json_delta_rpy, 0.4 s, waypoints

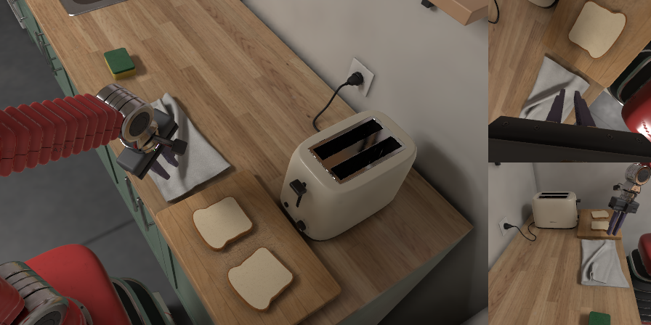R 383 155 83, 29 14 -95, -86 -40 -32, 23. Camera 180 -397 891, 36 48 -80, 84 -54 5

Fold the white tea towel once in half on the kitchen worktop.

{"arm": {"position": {"x": 6.9, "y": 98.2, "z": 34.6}, "rotation": {"roll": -1.0, "pitch": 7.1, "yaw": -22.8}}}
